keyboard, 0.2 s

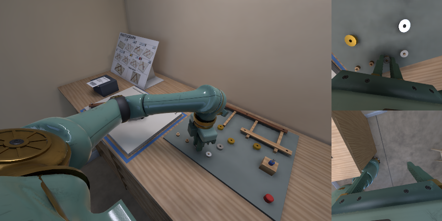R 536 211 -202, 0 100 0, 73 0 -69, 110. L 122 431 318, 0 100 0, 23 0 -97, 18. Base. Camera 1309, 0 63 77, 100 0 0

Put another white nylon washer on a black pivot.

L> a7 r34 w3 x18
